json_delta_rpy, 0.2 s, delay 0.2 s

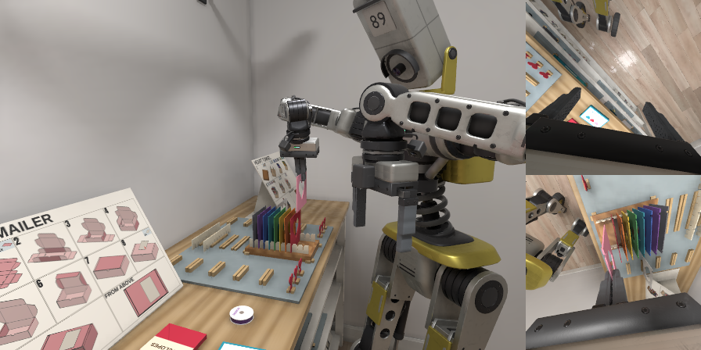R 268 -230 261, -16 -22 -96, 81 -59 0, 1. L 320 240 252, 0 0 -100, 0 100 0, 110. Base. Camera 639 680 441, -26 -95 -17, -96 27 -2

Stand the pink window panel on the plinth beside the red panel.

{"right": {"position": {"x": 0.0, "y": -1.0, "z": -24.0}, "grip": 0.00}}
